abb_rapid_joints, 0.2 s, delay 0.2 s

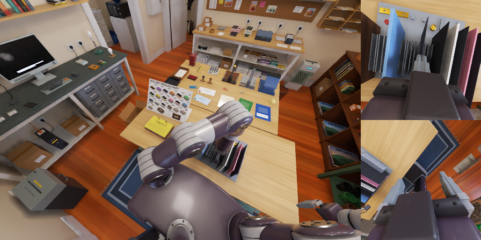R joints 50 12 16 124 0 28 -16, 254 -419 306, 1 -1 -100, -56 -83 0, 94. L joints -35 54 9 116 37 -29 -2, 440 0 144, 50 0 -87, 0 -100 0, 1. Torso joints 902. Base. Head 33 54. Camera 3 39 915, 50 32 -81, 54 -84 0
T_ROB_R: MoveAbsJ [49.9,11.9,15.8,123.7,0.3,27.9,-16.2], vmax, fine, tool0;
T_ROB_R: g_MoveTo 94.0;
T_ROB_L: MoveAbsJ [-35.2,53.7,9.3,115.5,36.8,-28.8,-1.5], vmax, fine, tool0;
T_ROB_L: g_MoveTo 0.9;
Set_torso [902.3];
Set_base [0.0,0.0,0.0];
Set_head [32.9,53.7];

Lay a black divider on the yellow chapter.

T_ROB_R: MoveAbsJ [49.9,12.0,15.8,123.6,0.3,28.0,-16.2], vmax, fine, tool0;
T_ROB_L: MoveAbsJ [-35.4,50.2,8.5,117.9,38.5,-27.6,-3.3], vmax, fine, tool0;
T_ROB_L: g_MoveTo 0.4;
Set_base [0.0,-0.1,0.0];
